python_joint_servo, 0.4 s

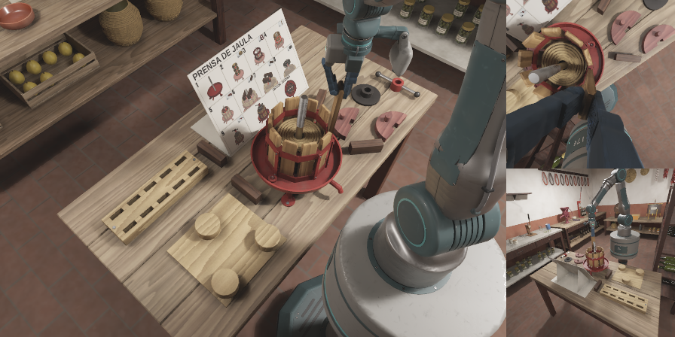R joints 37 9 126 0 45 -160, 349 -237 349, 0 0 -100, -84 -54 0, 11. Torso joints 255. Base. Camera 98 430 1029, 35 -43 -83, -79 -62 -1
arm.servo_j([0.641, 0.157, 2.202, 0.003, 0.778, -2.784])
arm.gripper.move(0.011)
torso.move(0.255)
base.move(0.000, 0.000, 0.000)

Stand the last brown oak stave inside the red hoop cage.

arm.servo_j([0.640, 0.189, 2.219, 0.003, 0.729, -2.784])
arm.gripper.move(0.000)
